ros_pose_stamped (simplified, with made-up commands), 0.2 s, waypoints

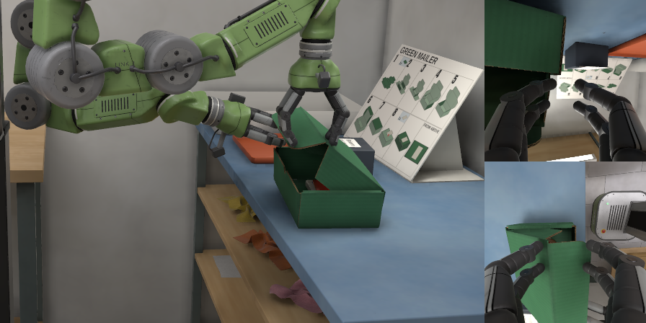R 508 -37 175, 2 1 -100, -100 -2 -3, 59, tips 18 -38 147, 18 37 146, -18 34 146, -18 -40 146. L 491 189 130, 92 24 -30, -25 97 1, 24, tips 19 20 147, 18 -20 147, -18 -31 149, -18 20 147. Base. Camera 162 -1470 531, 15 95 -27, 99 -14 5
right_pose: {position: {x: 0.5077, y: -0.0368, z: 0.1754}, orientation: {x: -0.714, y: 0.700, z: -0.005, w: 0.013}}
right_gripper: {position: 0.0595}
right_thumb: {thumb_x: 0.0183, thumb_y: -0.0383, thumb_z: 0.1466}
right_index: {index_x: 0.0184, index_y: 0.0372, index_z: 0.1464}
right_middle: {middle_x: -0.0184, middle_y: 0.0342, middle_z: 0.1457}
right_ring: {ring_x: -0.0184, ring_y: -0.0401, ring_z: 0.1463}
left_pose: {position: {x: 0.4910, y: 0.1886, z: 0.1301}, orientation: {x: -0.099, y: 0.799, z: 0.078, w: 0.588}}
left_gripper: {position: 0.0240}
left_thumb: {thumb_x: 0.0187, thumb_y: 0.0202, thumb_z: 0.1466}
left_index: {index_x: 0.0184, index_y: -0.0199, index_z: 0.1465}
left_middle: {middle_x: -0.0184, middle_y: -0.0310, middle_z: 0.1492}
left_ring: {ring_x: -0.0184, ring_y: 0.0205, ring_z: 0.1469}
base: {forward: 0.0000, left: 0.0000, turn_left: 0.000}

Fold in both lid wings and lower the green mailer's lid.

right_pose: {position: {x: 0.5082, y: -0.0387, z: 0.1714}, orientation: {x: -0.713, y: 0.701, z: -0.014, w: 0.012}}
right_gripper: {position: 0.0585}
right_thumb: {thumb_x: 0.0184, thumb_y: -0.0376, thumb_z: 0.1468}
right_index: {index_x: 0.0184, index_y: 0.0378, index_z: 0.1465}
right_middle: {middle_x: -0.0184, middle_y: 0.0334, middle_z: 0.1475}
right_ring: {ring_x: -0.0184, ring_y: -0.0367, ring_z: 0.1463}
left_pose: {position: {x: 0.5528, y: 0.1936, z: 0.1679}, orientation: {x: -0.080, y: 0.903, z: 0.042, w: 0.421}}
left_gripper: {position: 0.0243}
left_thumb: {thumb_x: 0.0187, thumb_y: 0.0207, thumb_z: 0.1466}
left_index: {index_x: 0.0184, index_y: -0.0193, index_z: 0.1463}
left_middle: {middle_x: -0.0184, middle_y: -0.0144, middle_z: 0.1447}
left_ring: {ring_x: -0.0184, ring_y: 0.0201, ring_z: 0.1468}
base: {forward: 0.0008, left: 0.0000, turn_left: 0.000}
